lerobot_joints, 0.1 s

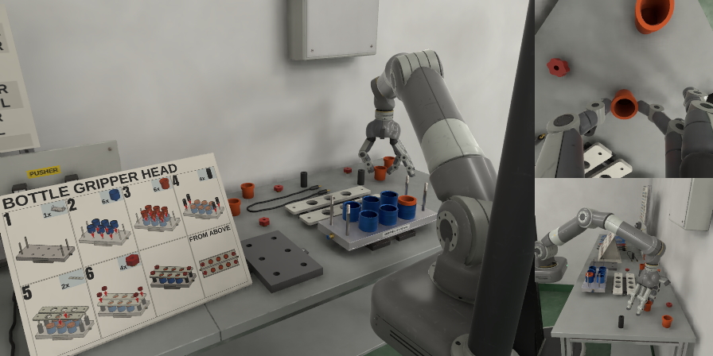R joints 26 50 -15 59 -13 86 74, 645 -392 49, 0 0 -100, -75 -66 0, 39, tips 0 -31 176, 30 104 173, 0 31 178, -30 103 173. Torso joints 680. Base. Camera -268 625 524, 80 -48 -36, -53 -85 -4
{"j1.pos": 26.2, "j2.pos": 49.6, "j3.pos": -15.2, "j4.pos": 59.3, "j5.pos": -12.8, "j6.pos": 85.9, "j7.pos": 74.1, "grip.pos": 26, "thumb_x.pos": 0.0, "thumb_y.pos": -31.5, "thumb_z.pos": 175.7, "index_x.pos": 30.3, "index_y.pos": 103.6, "index_z.pos": 172.7, "middle_x.pos": 0.0, "middle_y.pos": 30.7, "middle_z.pos": 177.8, "ring_x.pos": -30.3, "ring_y.pos": 102.5, "ring_z.pos": 173.0, "t1.pos": 679.8, "forward.pos": 0.0, "left.pos": 0.0, "turn_left.pos": 0.0}

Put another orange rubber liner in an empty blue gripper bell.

{"j1.pos": 25.9, "j2.pos": 48.5, "j3.pos": -15.5, "j4.pos": 58.9, "j5.pos": -13.5, "j6.pos": 87.8, "j7.pos": 73.6, "grip.pos": 16, "thumb_x.pos": 0.0, "thumb_y.pos": -22.2, "thumb_z.pos": 173.1, "index_x.pos": 30.3, "index_y.pos": 101.3, "index_z.pos": 173.6, "middle_x.pos": 0.0, "middle_y.pos": 15.8, "middle_z.pos": 174.0, "ring_x.pos": -30.3, "ring_y.pos": 98.0, "ring_z.pos": 175.4, "t1.pos": 679.9, "forward.pos": 0.0, "left.pos": 0.0, "turn_left.pos": 0.0}
